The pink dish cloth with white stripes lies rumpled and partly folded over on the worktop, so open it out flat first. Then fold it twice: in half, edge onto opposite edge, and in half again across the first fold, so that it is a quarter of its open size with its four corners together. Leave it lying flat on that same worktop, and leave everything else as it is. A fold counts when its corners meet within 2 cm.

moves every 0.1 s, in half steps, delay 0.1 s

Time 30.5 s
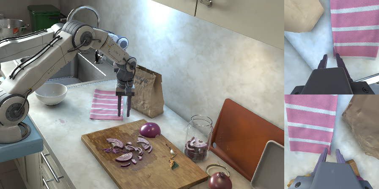C527 R497696574500600500600500509028e455593529 L494695638512599501401512491029e425617599

R506478500 L503480500
R500440494500500500505 L494450500500498500505
R498412470 L470442502498486504500
R498402440500500500504 L442456504498474510505
R501408414501500501500 L420470504496464514500
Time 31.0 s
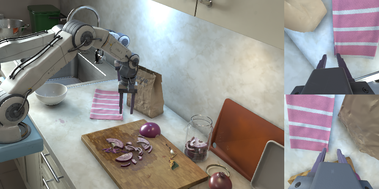C527 R499688572500600500600500509040e454587525 L493690638511599501401511488037e424613599

R503418398503500500503 L410476504496460514503
R510436384506498500500 L408480504496458514500
R513452376507498502500 L410482504496452514500
R517466368510496502500 L436486503495426510500
R520472365510496502505 L464492502497396505500
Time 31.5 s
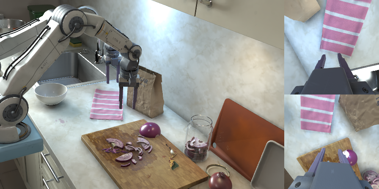C527 R501675553500600503600500510043e450575512 L477686639503600501407503462040e418600599

R520476362510496502500 L487498501499372501500
R520478362510496502500 L496500498499362501500
R520478362511496501500 L500500500500358500500
R518478369510496499500 L500500500500364500500
R513484406 L500500500500402500500
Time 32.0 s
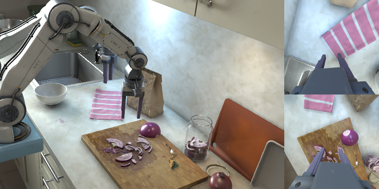C527 R505669525498599511599500512048e448568495 L473685639500600500466500406040e416597599

R506492449503498500503 L500500500500444500500
R503498482
hold
hold
hold
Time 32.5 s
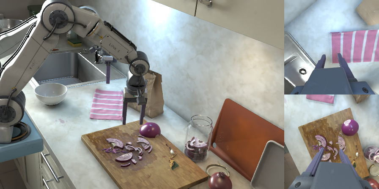C527 R507667514498599514599500514051e447566489 L473685640500600500509500400040e416597599

hold
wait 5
L508534501496506501500
L516564500492512499500
L516576500
L511560501496508498500
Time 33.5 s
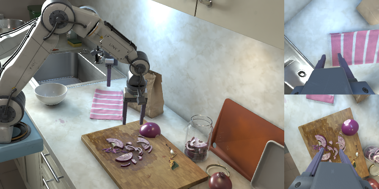C527 R507668514498599514599500514051e447566489 L474691639500600498505498400040e417601600

L504542502
L501534501499502499490
L500522500
L500512497497500500490
L502504496496500501500
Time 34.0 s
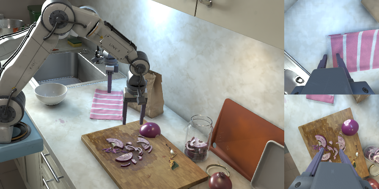C527 R507667514498599514599500514051e447566489 L475698640501600496503496400021e419608602

L499506496494500500490
L500506494
L499506496497500500495
L500506494499500501495
hold
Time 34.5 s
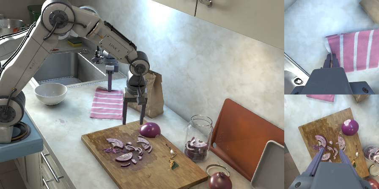C527 R507667514498599514599500514051e447566489 L475698639501600493503493400006e419608603

L500506494
L499504496
L499494493504500502490
L499482490508500501500
L501466486511500501500
